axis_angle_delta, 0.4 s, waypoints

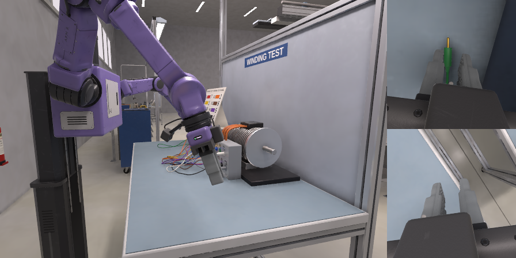R 468 -473 166, 33 -10 -94, -30 -96 0, 22. L 563 647 55, 42 8 -90, 19 -98 0, 22. Base. Camera 357 -955 351, 12 98 -14, 99 -12 -1

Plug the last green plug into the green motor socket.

right position: 0.0 0.0 0.0
left position: -0.1 0.2 -3.7; rotation: 0.19 -0.93 0.31 4.8
base: 0.0 0.0 0.0
